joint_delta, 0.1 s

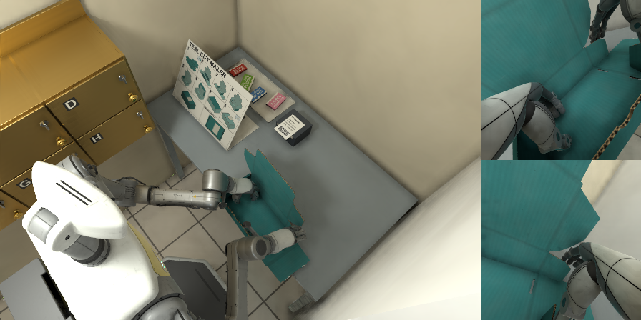R joints 3 20 -45 111 -26 -77 74, 511 -158 855, 19 4 -98, 92 -36 16, 104, tips 8 -17 129, 25 119 131, 6 120 131, -11 120 127. L joints 8 17 -43 106 4 -65 30, 511 63 819, -2 -7 -100, -93 37 -1, 42, tips 14 -22 134, 24 -80 136, 7 -80 135, -11 -81 131. Torso joints 855. Base. Camera 184 -332 2146, 29 37 -89, 76 -64 -2

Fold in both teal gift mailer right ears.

R514494516502563468471500t500501500i500501500m500500499r500500501 L498499499483506515498511t500501500i500500500m501481504r500500500 T499 B500500500
